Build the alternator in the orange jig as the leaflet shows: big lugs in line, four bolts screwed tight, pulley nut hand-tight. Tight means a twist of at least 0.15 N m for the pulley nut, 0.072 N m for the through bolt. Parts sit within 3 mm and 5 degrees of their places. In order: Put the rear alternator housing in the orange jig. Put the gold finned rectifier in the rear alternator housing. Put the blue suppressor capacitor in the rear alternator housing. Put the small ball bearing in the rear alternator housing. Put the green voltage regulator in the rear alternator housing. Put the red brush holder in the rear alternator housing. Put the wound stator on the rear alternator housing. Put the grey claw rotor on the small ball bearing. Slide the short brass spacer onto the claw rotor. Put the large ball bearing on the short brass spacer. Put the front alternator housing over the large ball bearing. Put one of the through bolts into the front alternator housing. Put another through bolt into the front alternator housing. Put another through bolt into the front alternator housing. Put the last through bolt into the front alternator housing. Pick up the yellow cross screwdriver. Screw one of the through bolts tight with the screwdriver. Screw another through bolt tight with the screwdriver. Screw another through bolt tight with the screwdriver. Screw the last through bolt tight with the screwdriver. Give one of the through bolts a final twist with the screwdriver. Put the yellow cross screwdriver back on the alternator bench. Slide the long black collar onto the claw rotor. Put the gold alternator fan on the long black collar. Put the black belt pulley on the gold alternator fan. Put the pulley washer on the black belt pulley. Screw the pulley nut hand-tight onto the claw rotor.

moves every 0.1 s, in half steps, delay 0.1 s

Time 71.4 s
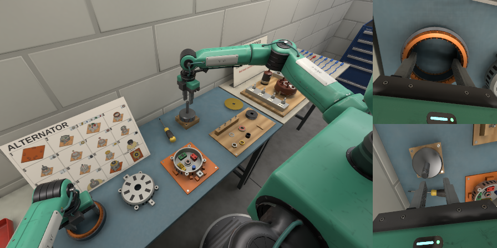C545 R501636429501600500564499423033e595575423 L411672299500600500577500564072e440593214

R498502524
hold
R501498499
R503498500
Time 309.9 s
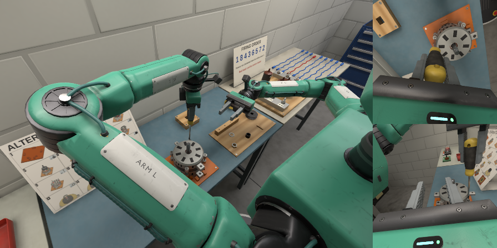C545 R537616378432505427426500568043e668614422 L504616378498600500521500402031e450552304

L500498497500384500500
L501498499500384500500e518468499
L500498497501384501500
L502498496501384501500
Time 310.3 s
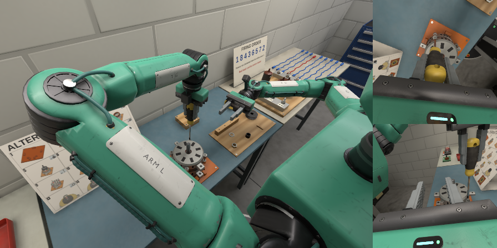C545 R537616378432505427426500568043e668614422 L504616378499600498593500463031e454543303

L502498496501384501500e521466496
L500498497501382501500
L500498497501384501500e527460496
L500498497503384500500
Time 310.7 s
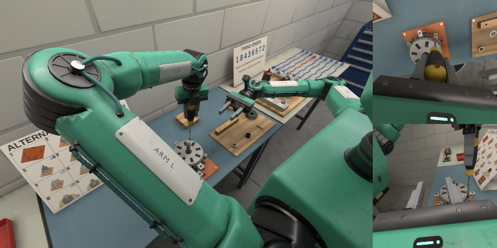C545 R537616378432505427426500568043e668614422 L504616377501600498589500546031e459535301

L500498497501382501500
L500498497500384500500e540460498
L501496499501384501500
L501496499501392501500e534468501
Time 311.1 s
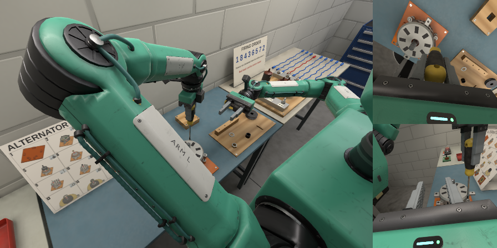C545 R537616378432505427426500568043e668614422 L505617378502600499532500595031e465528300

L500498497500432500500
L497500497500474500500
hold
hold
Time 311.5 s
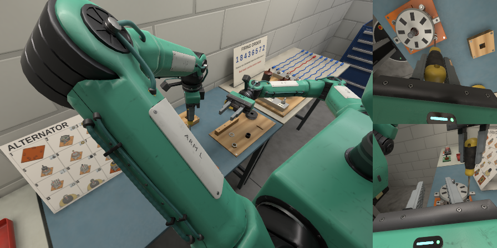C545 R537616378432505427426500568043e668614422 L505617378502600500490500600031e470523300

L502504496500502500500
L502510496501510499500
L502508496501550499500
L500504494500594500500
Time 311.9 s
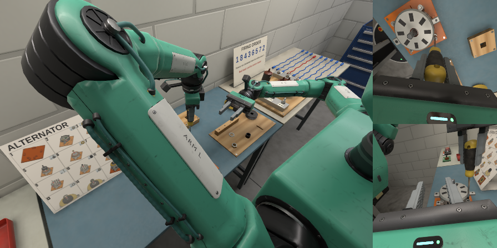C545 R538616378432505427426500568043e668614422 L505617378501600500506500600031e468525300

L499504496499614499500
L499504496497620497500
L499504496497620497500
L499504496499620499500e467548509
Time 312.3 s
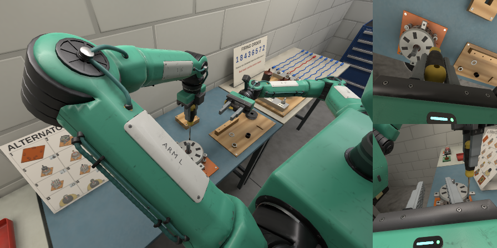C545 R537616378432505427426500568043e668614422 L505617378500600499579500561031e459535302

L499504496499620499500
L499504496499620499500
L499504496497618497500e476542509
L499504496497618497500
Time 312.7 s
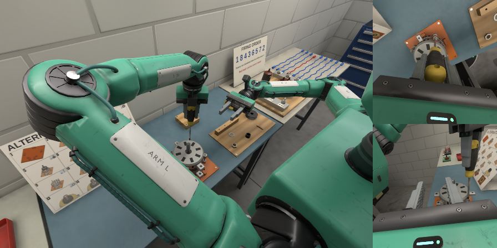C545 R538616378432505427426500568043e668614422 L505617377500600499599500489031e455542303

L499504496499620499500
L499504496499620499500e483540508
L499504496499620499500
L500504497497620500500
